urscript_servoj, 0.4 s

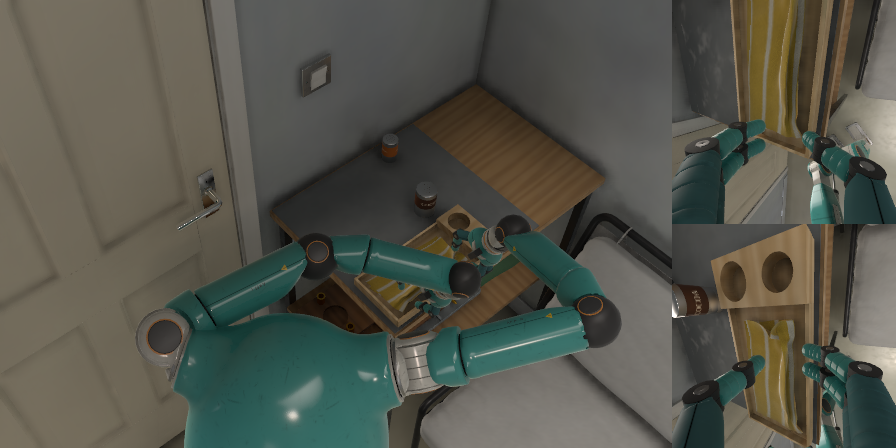R joints 62 114 -51 120 -67 45 -20, 453 -361 77, 34 31 -89, -65 -60 -46, 40, tips 0 -29 146, 12 28 147, -12 28 147. L joints 138 -21 -85 49 -89 102 -42, 343 -244 77, 39 36 -85, -62 -58 -53, 39, tips 0 29 145, 12 -28 147, -12 -28 146. Torso joints 417. Base. Camera -665 -126 1604, 62 4 -79, 6 -100 1
servoj([1.0776, 1.9831, -0.8866, 2.0915, -1.1649, 0.7776, -0.3476]) # right
rq_move(175) # right
set_thumb([0.000, -0.029, 0.146]) # right
set_index([0.012, 0.028, 0.147]) # right
set_middle([-0.012, 0.028, 0.147]) # right
servoj([2.4036, -0.3745, -1.4896, 0.8510, -1.5545, 1.7887, -0.7289]) # left
rq_move(176) # left
set_thumb([0.000, 0.029, 0.145]) # left
set_index([0.012, -0.028, 0.147]) # left
set_middle([-0.012, -0.028, 0.146]) # left
set_torso([0.417])
set_base([0.000, 0.000, 0.0000])

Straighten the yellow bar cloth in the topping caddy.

servoj([1.0897, 1.9424, -0.8597, 2.0803, -1.2227, 0.8469, -0.2879]) # right
rq_move(180) # right
set_thumb([0.000, -0.028, 0.146]) # right
set_index([0.012, 0.027, 0.147]) # right
set_middle([-0.012, 0.027, 0.147]) # right
servoj([2.3852, -0.3360, -1.4781, 0.8866, -1.5491, 1.7701, -0.7284]) # left
rq_move(177) # left
set_thumb([0.000, 0.027, 0.145]) # left
set_index([0.012, -0.026, 0.146]) # left
set_middle([-0.012, -0.026, 0.146]) # left
